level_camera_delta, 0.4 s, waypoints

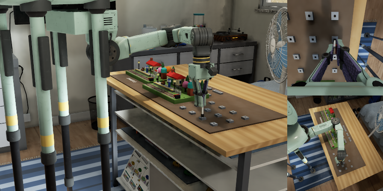R 221 403 1254, 4 100 -7, -90 0 -44, 7. Base. Camera 478, 0 29 96, 100 0 0

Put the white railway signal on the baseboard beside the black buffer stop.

R497471512501500500493 B500500500
